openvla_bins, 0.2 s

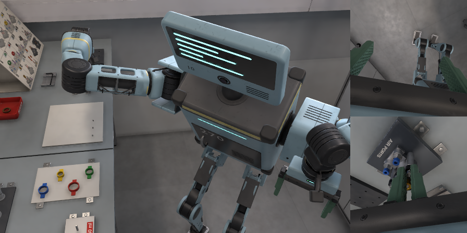R -419 -203 1513, -16 62 77, -45 65 -61, 9. L 318 215 838, -3 75 66, -85 -37 38, 110. Base. Camera 951, 3 -75 -66

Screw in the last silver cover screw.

127 129 128 114 180 192 0 128 128 128 128 128 128 255 128 128 128
